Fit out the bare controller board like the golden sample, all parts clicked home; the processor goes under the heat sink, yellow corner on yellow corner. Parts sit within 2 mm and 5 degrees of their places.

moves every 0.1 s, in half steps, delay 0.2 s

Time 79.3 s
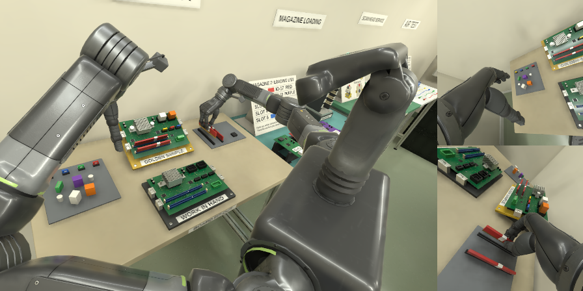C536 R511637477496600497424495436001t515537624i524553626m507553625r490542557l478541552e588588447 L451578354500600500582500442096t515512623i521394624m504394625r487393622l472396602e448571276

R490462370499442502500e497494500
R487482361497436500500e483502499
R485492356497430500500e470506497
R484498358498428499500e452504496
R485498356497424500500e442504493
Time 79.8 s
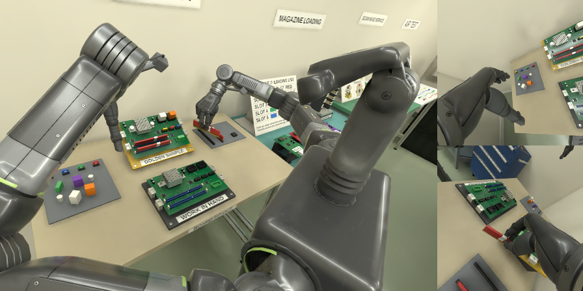C536 R509626449497600495459494409001t515538624i524553626m506553625r490543556l478542551e587587447 L451578353500600500582500443096t515512623i521394624m504394625r487393622l472396602e448571276

R487500358498426499500e432506490
R487498358497426500500e421508484
R487498361498432499500e418506479
R487498361497436500500e410506473
R488502366498444499500e411502468
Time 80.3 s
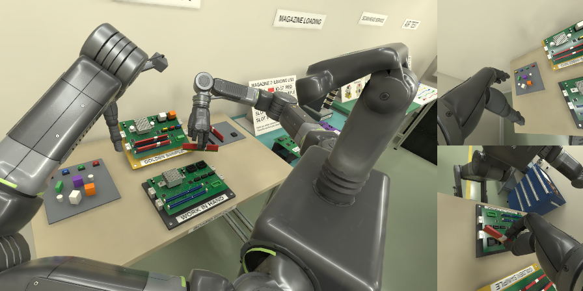C536 R506626415500600493520494402001t515538624i524553626m506553625r490543556l478542551e570588444 L451578353500600500582500442096t515512623i521394624m504394625r487393622l472396602e448571276

R489506375498454499500
R491512389498464499500
R494520407497476500500
R496530431499488502500
R497538449
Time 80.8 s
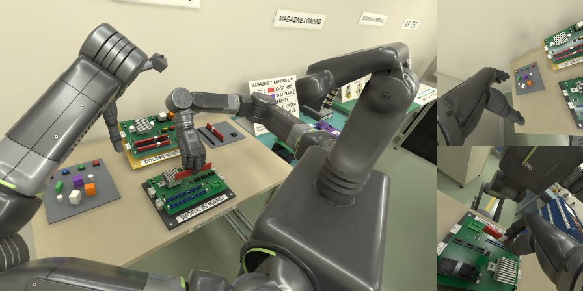C536 R503628384504600494558492419001t515538624i524553626m506553625r490543556l478542551e551590436 L451578353501600500582500443096t515512623i521394624m504394625r487393622l472396602e448571276

R499540472500500500500e487516490
R501534488
R501524498
R501514498
R503506500
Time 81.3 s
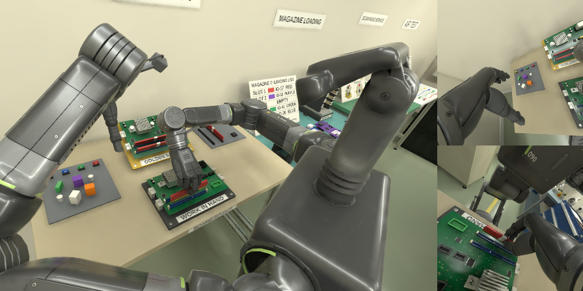C536 R502637375504600494560492420001t515538624i524553626m506553625r490543556l478542551e548594433 L451578353500600500582500442096t515512623i521394624m504394625r487393622l472396602e448571276

R503502500
hold
hold
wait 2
R503498500t503518494m499491495
R504498501
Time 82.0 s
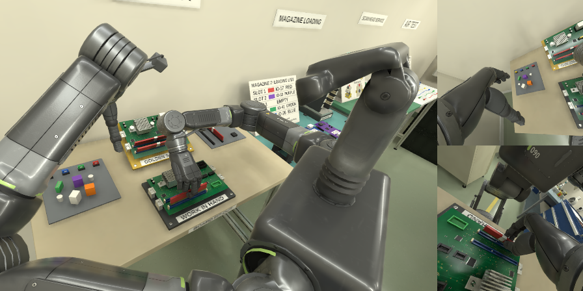C536 R502639375504600493560492420001t515538624i524553626m506553625r490543556l478542551e548595433 L451578353501600500582500442096t515512623i521394624m504394625r487393622l472396602e448571276

hold
hold
hold
R500500500495496506500
R498502499491494511500
R500506500493496509500
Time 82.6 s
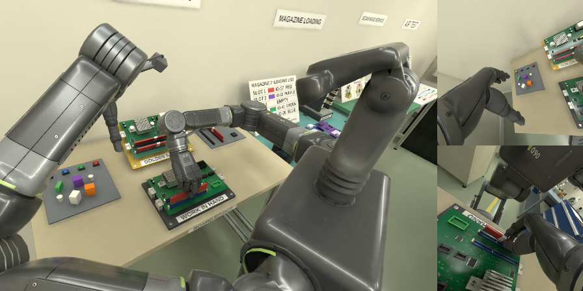C536 R503639376504600493560492421001t516537625i524553626m506553625r490543556l478542551e549595434 L451578353500600500582500443096t515512623i521394624m504394625r487393622l472396602e448571276

R501508498
R503508500
R503504500
R506502502
R509500505
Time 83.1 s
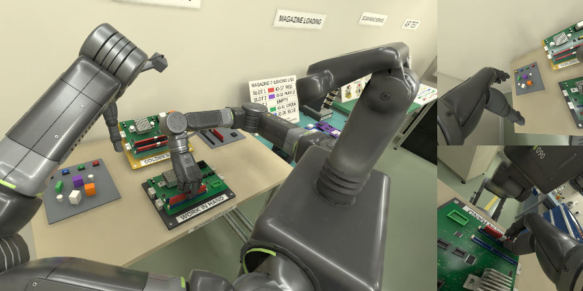C536 R502641375499599489563492422001t516537625i524553626m506553625r490543556l478542551e550597434 L451578353500600500582500442096t515512623i521394624m504394625r487393622l472396602e448571276

R508500503502500497500
R504500501504500495500
R500502497505500494500
R498504496505500494500
hold
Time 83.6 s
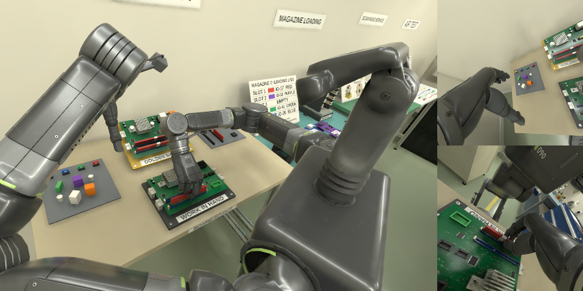C536 R503642376501600491562492422001t515537625i524553626m506553625r490543556l478542551e550597434 L451578353500600500582500443096t515512623i521394624m504394625r487393622l472396602e448571276

R501500498
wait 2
Rt503528488i497486494m499488494
Rt505536482i495481492m499484491
R501504498t505536481i495481491m499483490
R501508498
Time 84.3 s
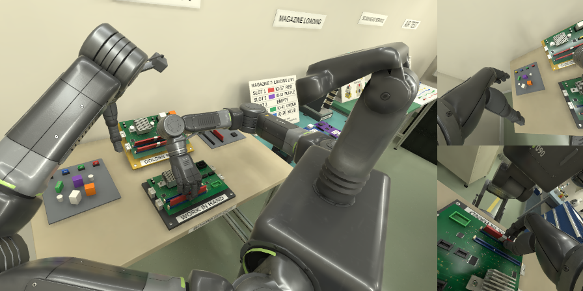C536 R502642376504600493562492422000t516538625i525553626m505553625r490543556l478542551e549597433 L451578353500600500582500442096t515512623i521394624m504394625r487393622l472396602e448571276

R503512500
R503516500
R501522498
R501524498
R501524498
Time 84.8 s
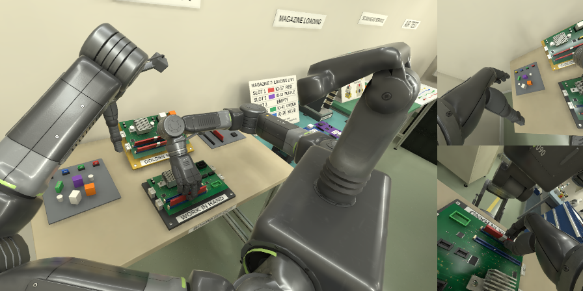C536 R502643376503600493562492422000t515538624i523553626m506553624r490543556l478542551e549598433 L451578353500600500582500442096t515512623i521394624m504394625r487393622l472396602e448571276

R501522498
R501516498
R501508498
R501500498e499492502
R501494498
R504494498
hold
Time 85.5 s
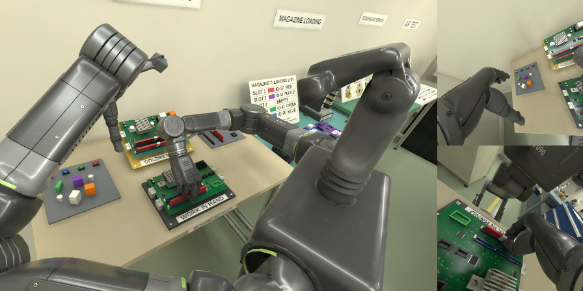C536 R502643376504600493562492422000t515538624i523553626m506553625r490543556l478542551e548597433 L451578353501600500582500443096t515512623i521394624m504394625r487393622l472396602e448571277

hold
R503496500t503528487i497485493m499488493
R503498500t501510497i499495498m500496498
Rt500499500i500501500m500501500
Rt500499500i500501500
Rt500499500i500502500m500502500
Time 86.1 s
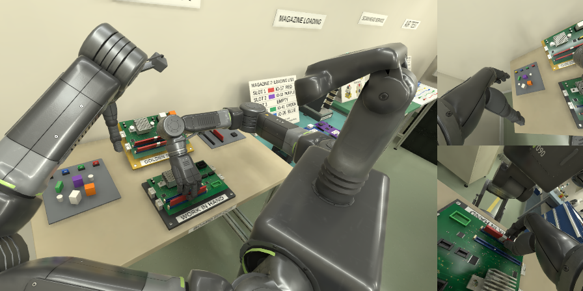C536 R502643376504600493562492422001t515537625i523554626m506553625r490543556l478542551e549596433 L451578353500600500582500442096t515512623i521394624m504394625r487393622l472396602e448571276

Rt500499500i499502500m500502500
Rt500495500i499507500m500506500r500499501l500499501
Rt500495499i500506499r500497503
Rt500497499r500498506l501498505
Ri501502500l501499504
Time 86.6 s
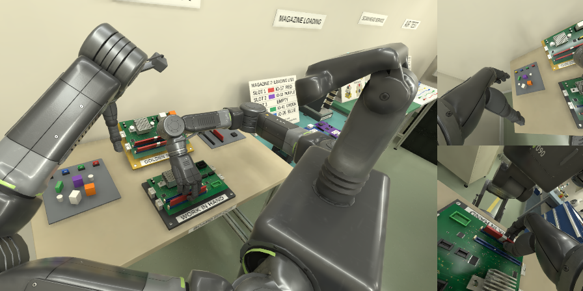C536 R503643376504600493562492422012t515532625i522560626m506559625r490541557l478541552e549596433 L451578353500600500582500443096t515512623i521394624m504394625r487393622l472396602e448571276

R502484501m500502500l501498504
R502460501i501501500r500500502l500500504
R506442522500506500500t500500501r500500502l500500504
R513442558500516500500r500500502
R519456599500528500500r500500502e572476541
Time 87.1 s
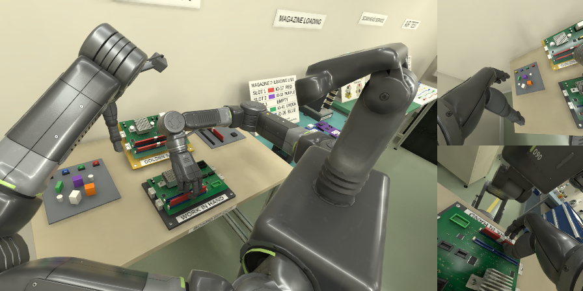C536 R503637377504600493561492421016t515531624i524562625m506562625r490540563l478539558e549594434 L451578353501600500582500442096t515512623i521394624m504394625r487393622l472396602e448571276

R524472628502540501500r500500502e591478546
R526484642502550501500e604482543
R526494645501558498500
R525496647501564498500
R526500645501568498500
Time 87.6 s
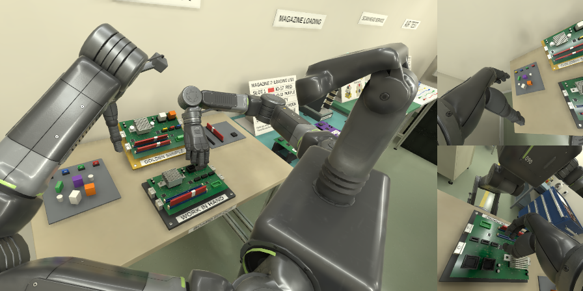C536 R507630407501600492531493405016t515531625i524562625m506562625r490540566l479539560e571589444 L451578353500600500582500442096t515512623i521394624m504394625r487393622l472396602e448571276

R525498644503570500500e581492513
R526498642503570500500e567488509
R523498645503570500500
R523498643503568500500
R523498643503566500500
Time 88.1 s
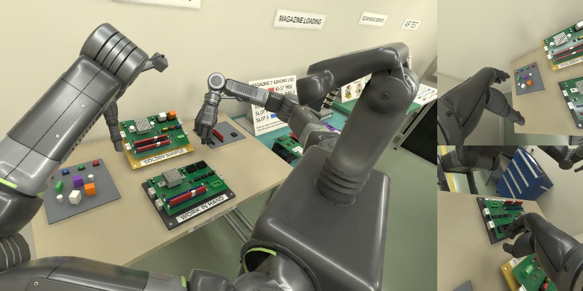C536 R513630443497600493473493404016t515531625i524562625m506562625r490540566l479539560e589588447 L451578353500600500582500443096t515512623i521394624m504394625r487393622l472396602e448571276

R524500638503560500500
R521504628501552498500e490492500
R517512615501544498500
R512520595503534500500
R511532577504526498500
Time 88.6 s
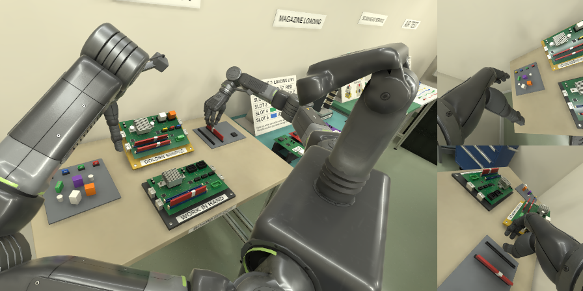C536 R518631477496600495430493428016t515531625i524562625m506562625r490540566l479539560e591587447 L452578354500600500582500442096t515512623i521394624m504394625r487393622l472396602e448571276

R506538551503516500500
R503540528503508500500
R500532510503504500500
R499516502
hold
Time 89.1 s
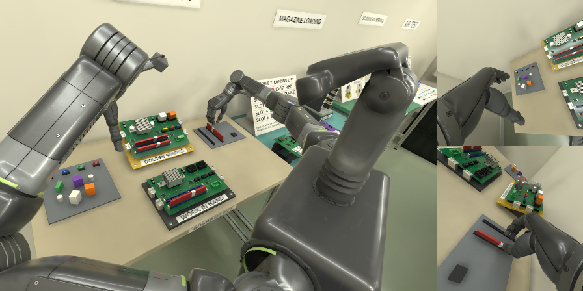C536 R520641489496600497421495439016t515531625i524562625m506562625r490540566l479539560e583591447 L451578354500600500582500442096t515512623i521394624m504394625r487393622l472396602e448571276

hold
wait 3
R499496494
hold
hold
R500496497
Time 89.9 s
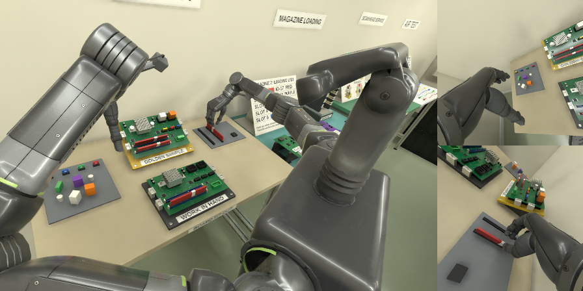C536 R520641489496600497421495439016t515531625i524562625m506562625r490540566l479539560e584591447 L451578354500600500582500443096t515512623i521394624m504394625r487393622l472396602e448571276

hold
hold
R506510489
R511522483
R511532483
R506530489
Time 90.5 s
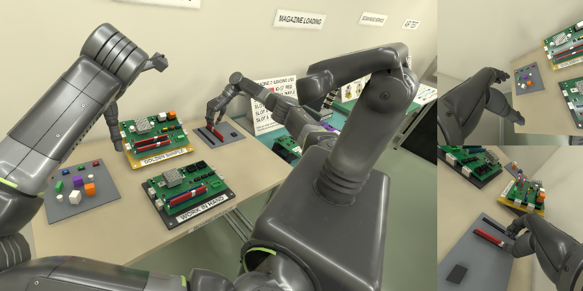C536 R520642489496600497421495439016t515531625i524562625m506562625r490540566l479539560e586592447 L451578353500600500582500442096t515512623i521394624m504394625r487393622l472396602e448571276

R503526492
R501520496
hold
hold
hold
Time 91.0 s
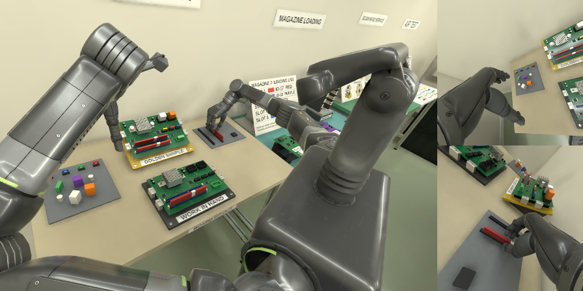C536 R521649487496600497421495439016t515531625i524562625m506562625r490540566l479539560e588595447 L451578354500600500582500442096t515512623i521394624m504394625r487393622l472396602e448571276

Rt500504500i500498500m500498500
Rt500506500i500495500m500496500
Rm500496500
Rt500506500i500495500m500496500
Rt500506499i500495500m500496500
Rt500501499i500495500m500496500
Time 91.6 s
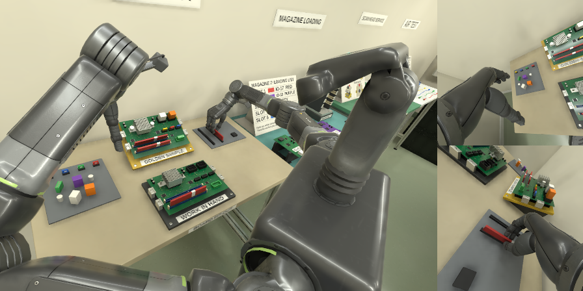C536 R521650487496600497421495439007t515536625i524558625m506559625r490540566l479539560e588595447 L451578353500600500582500442096t515512623i521394624m504394625r487393622l472396602e448571276

Ri500498500m500495500
Rt500507498i499498499m500499499
Rt501515496i498496498m500498498r500500498l500500498
Rt502521493i498493497m500496497r500500497l501500497
Rt502520493i498492497m500493497
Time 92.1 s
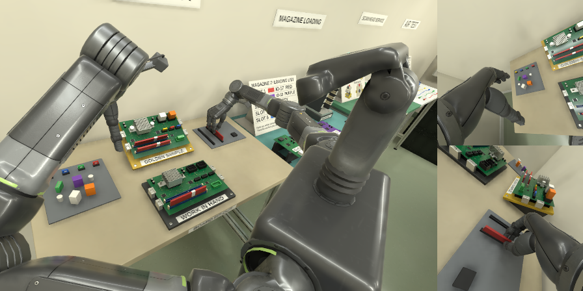C536 R521650487496600497421495439003t515537625i524555626m506555625r490540566l479539560e588595447 L451578353500600500582500442096t515512623i521394624m504394625r487393622l472396602e448571276

Ri498491496m500493496r500500497l501501497
R500486497r500500497
R500468497l500500498
R501440493500502500500r500500497l500500498e512472504
R500420487500506500500e525464504
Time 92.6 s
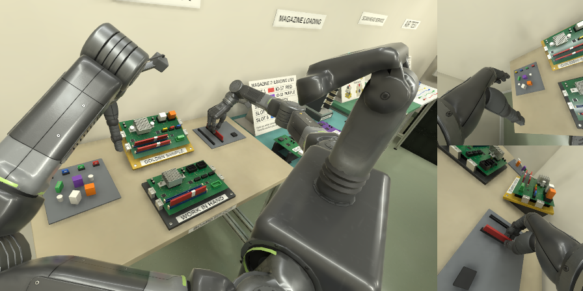C536 R522649487496600497421495439001t515540624i523555625m507556625r490540561l479540555e588594447 L451578354500600500582500442096t515512623i521394624m504394625r487393622l472396602e448571276

R496416469500516500500m499492497r500501497l500501498e550464504
R489426443500526500500
R484438419500532500500
R479456400499540502500m499492496r500501499l500501498
R475470386499548502500
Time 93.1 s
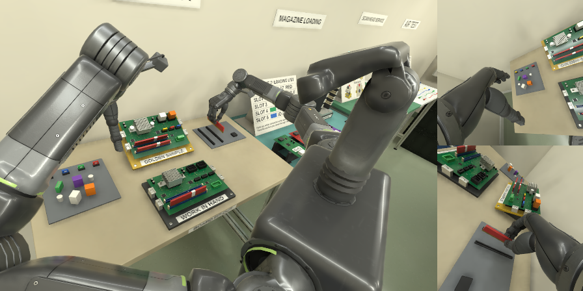C536 R520632480496600498414496449001t515540624i523555625m507556625r490541558l478541553e602587447 L451578353500600500582500443096t515512623i521394624m504394625r487393622l472396602e448571276

R474486378499554502500
R475492379499556502500t502517493r499501499
R477496380499556502500
R474496383499558502500
R475496386499558502500e481490505
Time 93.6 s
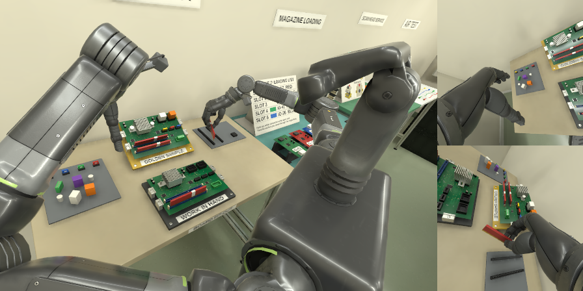C536 R514627453495600500401495489001t515540624i523555625m506556625r490542556l478542551e617585444 L451578353500600500582500443096t515512623i521394624m504394625r487393622l472396602e448571276

R473496385500558503500e455496513
R474498381500560503500
R472498374500564503500
R468496369500566503500
R468496366502562501500
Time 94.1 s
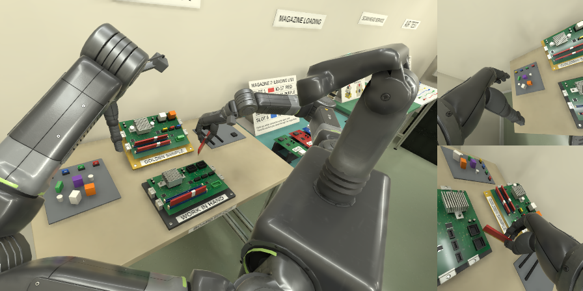C536 R508627425494600503407494537001t515540624i523555625m506556625r490542556l478542551e603584447 L451578353500600500582500442096t515512623i521394624m504394625r487393622l472396602e448571277

R468500366500556500500e284494468
R472506377500546500500e302476444
R475512389501536498500e331454434
R482522407501524498500e367444429
R486532430e408450438
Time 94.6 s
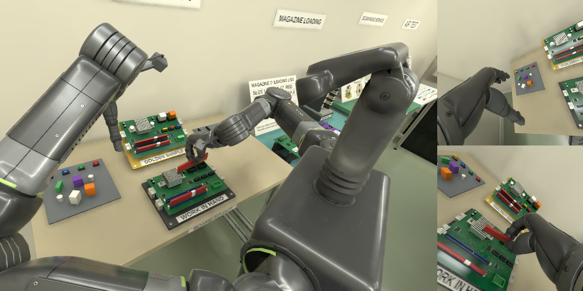C536 R501627394495600506434492574001t515540624i523555625m506556625r490542556l478542551e557580439 L451578353500600500582500443096t515512623i521394624m504394625r487393622l472396602e448571276

R493540454e443462456
R499540479498502499500e470474474
R501534493e484480485
R503520500e493480489
R503510500e496484492
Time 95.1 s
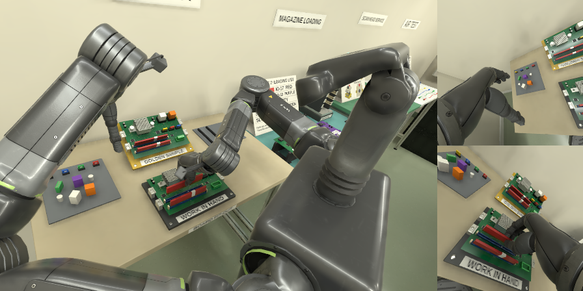C536 R498636381496600507440492580001t515540624i523555625m506556625r490542556l478542551e542571429 L451578353501600500582500443096t515512623i521394624m504394625r487393622l472396602e448571277

R503504500i499492497m499492496r500501500
hold
hold
hold
hold
